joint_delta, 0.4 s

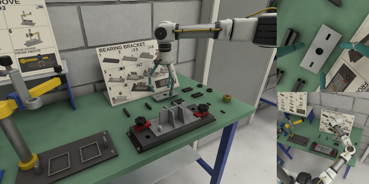R joints 94 30 -90 74 89 -90 46, 725 -192 861, 0 0 -100, 100 -3 0, 96, tips 0 -55 199, 47 27 200, -47 27 200. Torso joints 280. Base. Camera 142 244 1225, 80 -39 -46, -47 -88 -6

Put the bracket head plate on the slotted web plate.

R481499496497489517498502t500499500i501500500m499500500 B500500500
